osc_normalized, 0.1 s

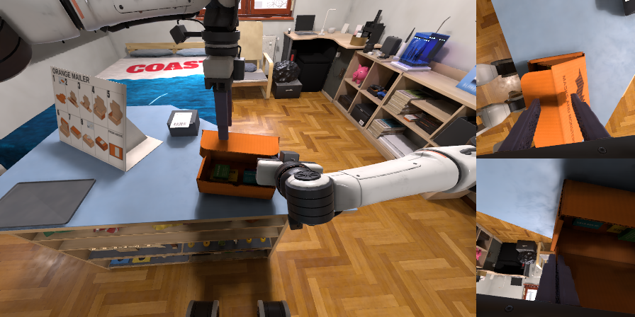R 489 -108 119, 83 -2 -55, 5 100 4, 2. L 504 34 219, -8 1 -100, 99 -9 -8, 56. Base. Head 0 46. Camera 150 0 471, 69 0 -72, 0 -100 0

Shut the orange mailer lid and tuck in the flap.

[0.000, 0.000, 0.000, 0.000, 0.000, 0.000, 1.00, -0.019, -0.012, -0.029, 0.002, 0.025, -0.002, 0.18, 0.000, 0.000, 0.000, 0.000, 0.000]
